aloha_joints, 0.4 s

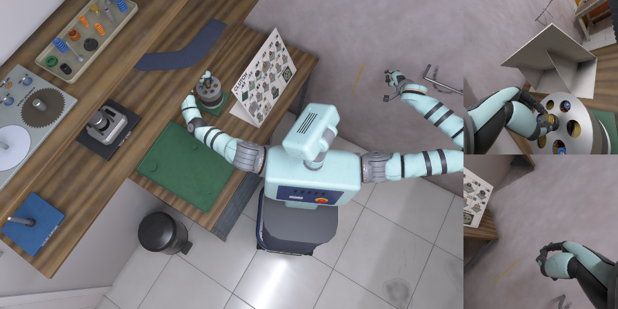R joints 45 109 -26 132 88 -59 71, 441 -316 1162, 26 2 -97, 96 9 26, 0, tips 28 65 80, 24 92 102, 4 34 54. L joints 37 59 4 58 123 -116 -31, 502 499 985, 1 -1 -100, -54 84 -1, 4, tips 12 -27 104, 17 -51 105, 6 -38 53. Torso joints 288. Base. Camera -359 153 2351, 33 12 -93, 12 -99 -8
[0.654, 1.027, 0.074, 1.018, 2.145, -2.017, -0.547, 0.05, 0.012, -0.027, 0.104, 0.017, -0.051, 0.105, 0.006, -0.038, 0.053, 0.777, 1.901, -0.458, 2.311, 1.537, -1.031, 1.240, 0.00, 0.028, 0.065, 0.080, 0.024, 0.092, 0.102, 0.004, 0.034, 0.054, 0.288, 0.000, 0.000, 0.000]

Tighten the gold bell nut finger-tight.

[0.667, 1.027, 0.064, 1.003, 2.162, -2.044, -0.563, 0.00, 0.018, -0.042, 0.098, 0.016, -0.034, 0.098, 0.006, -0.037, 0.053, 0.776, 1.908, -0.458, 2.314, 1.538, -1.024, 1.240, 0.00, 0.028, 0.065, 0.079, 0.024, 0.091, 0.102, 0.004, 0.034, 0.054, 0.288, 0.000, 0.000, 0.000]
